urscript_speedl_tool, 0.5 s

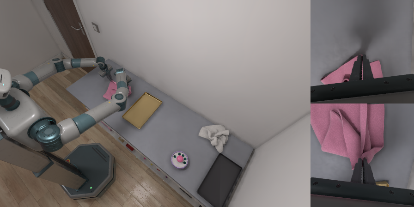R -282 1223 971, 5 100 6, 73 -8 68, 5. L -460 1224 1119, 10 99 10, 66 -14 74, 4. Base. Camera 1283, -1 83 56, 100 1 0

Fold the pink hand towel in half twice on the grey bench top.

speedl(in_tool([0.040, -0.005, 0.030, 0.02, 0.00, -0.13]), a=5) # right
rq_move(246) # right
speedl(in_tool([0.022, -0.003, 0.004, 0.00, 0.00, 0.00]), a=5) # left
rq_move(250) # left
set_base([0.000, 0.000, 0.000])
